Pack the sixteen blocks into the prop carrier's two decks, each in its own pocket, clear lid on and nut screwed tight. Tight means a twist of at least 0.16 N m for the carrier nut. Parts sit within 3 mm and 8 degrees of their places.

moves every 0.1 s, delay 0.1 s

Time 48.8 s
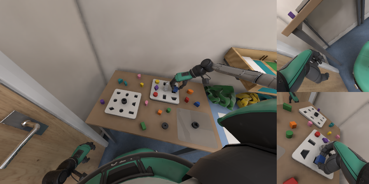C551 R573623361500600499403500523022t515528624i523566625m506565625r490543556l478542551e619545285 L432678270500600500479500402040t515481625i521426625m504426625r488425622l473423609e423585176

Rt501515496i499492498m500493498
hold
R500500500t501518495i499491498m500492497
Rt502523493i499488497m499490496
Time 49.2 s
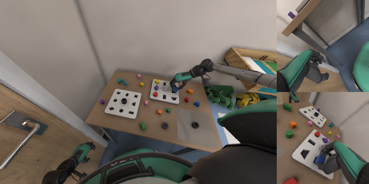C551 R573623361500600499403500523023t515527624i524566625m506565625r490543556l478542551e619545285 L432678270500600500479500402040t515481625i521426625m504426625r488425622l473423609e423585176

R499501500500498500500t502523492m499489495
R498501500500497500500t502524492i498487496m499488495
R498502501500497500500t502523493m500488496
R498503501500498500500t502522493i498488496m500489496
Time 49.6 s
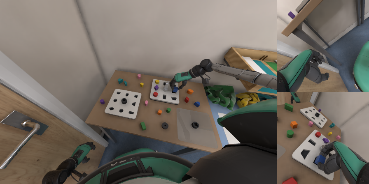C551 R572623361499600499402500520022t515527624i524565625m506565625r490543556l478542551e619545286 L432678270500600500479500402040t515481625i521426625m504426625r488425622l473423609e423585176

R499505500
R500506500t502519494i499490497m500491496
R500507500t502517495i499491498m499492497
R500507500t502516496i499492498
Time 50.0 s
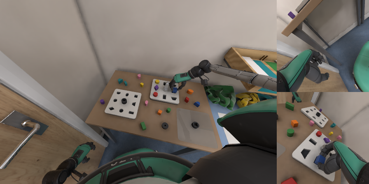C551 R572626362499600499402500519023t515527624i524565625m507565625r490543556l478542551e618547287 L432678270500600500479500402040t515481625i521426625m504426625r488425622l473423609e423585176

R500507499m499493498
R500507499t501515497
R500504500t501515496i499492498
R500502500t501514497m500494498
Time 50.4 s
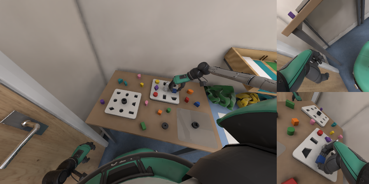C551 R572629361499600499402500519023t515527624i523565626m506565625r490543556l478542551e618548287 L432678270500600500479500402040t515481625i521426625m504426625r488425622l473423609e423585176

Rt501512497i499493498
Rt501511497i500494498m500495498
hold
Rt501510498i500495499
